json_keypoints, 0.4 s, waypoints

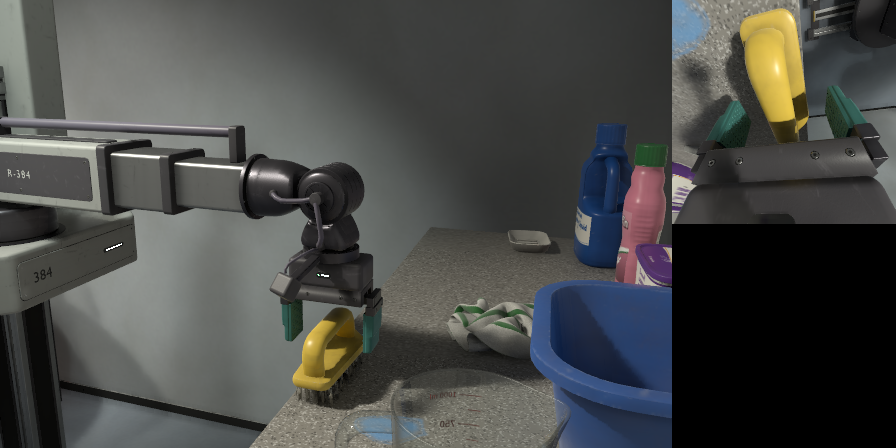R 614 -34 61, 0 0 -100, -100 0 0, 94. Base. Camera 855 -698 381, -32 91 -24, 94 33 0
{"arm": {"points": [613.5, -34.6, 181.5, 670.7, -34.4, 61.6, 556.7, -34.3, 61.4]}, "base": [0.0, 0.0, 0.000]}

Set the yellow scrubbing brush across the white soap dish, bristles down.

{"arm": {"points": [614.1, -36.6, 179.8, 652.3, -36.3, 59.9, 576.3, -36.2, 59.7]}}
